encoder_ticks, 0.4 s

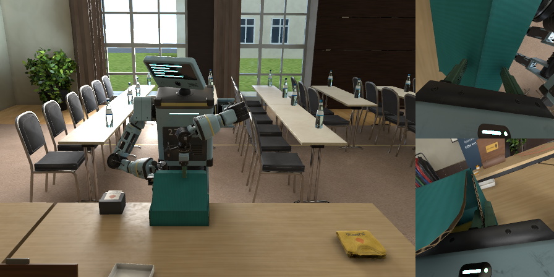R joints 27 33 -64 120 -54 -74 87, 439 -143 151, 99 -8 -13, -9 -99 -7, 3. L joints 118 11 -112 95 111 -72 -15, 405 12 232, -13 1 -99, -99 1 13, 75. Torso joints 497. Base. Camera 2158 99 941, -96 2 -29, 2 100 1
2353,2419,1316,3410,1434,1207,3033,3,3387,2177,772,3132,3316,1226,1882,75,497,0,0,2048

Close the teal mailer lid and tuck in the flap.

2353,2416,1317,3409,1435,1201,3029,4,3378,2177,770,3127,3315,1228,1877,75,497,0,0,2048
